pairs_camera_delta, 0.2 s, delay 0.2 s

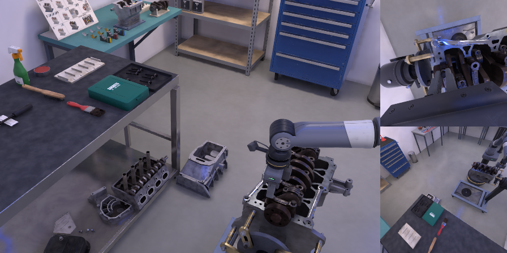R 250 201 1155, -1 80 60, 39 -55 74, 13. Base. Camera 1864, 2 -80 -60

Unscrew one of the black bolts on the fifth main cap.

position x=+0 y=+0 z=+0 rotation rx=-0.6 ry=-0.3 rz=+0.2 grip=+15 | base forward=+0 left=+0 turn_left=+0.0
